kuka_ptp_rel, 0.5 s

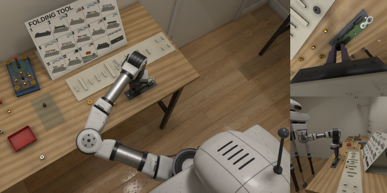R joints -47 92 80 111 85 98 144, 694 -67 913, 0 0 -100, -48 -88 0, 15. Torso joints 584. Base. Camera 193 325 2143, 32 -30 -90, -52 -85 10

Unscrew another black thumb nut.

PTP_REL {A1 -0.35, A2 0.95, A3 1.06, A4 0.36, A5 -0.35, A6 -1.54, A7 -53.13}
GRIP(0.1)
SET_torso({t1 3.0})
